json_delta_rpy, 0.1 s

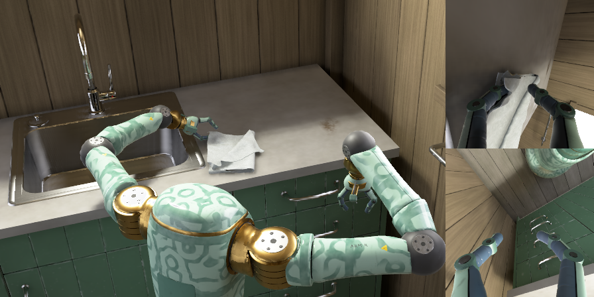R 323 -234 994, 10 3 -99, -26 96 0, 36, tips 0 -24 97, 0 23 97. L 564 294 941, 67 -55 -50, 39 -32 87, 15, tips 0 14 97, 0 -13 97. Camera -764 -604 1856, 71 47 -52, 51 -86 -7

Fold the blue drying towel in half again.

{"left": {"position": {"x": -3.0, "y": 5.1, "z": 7.4}, "grip": 0.18}}
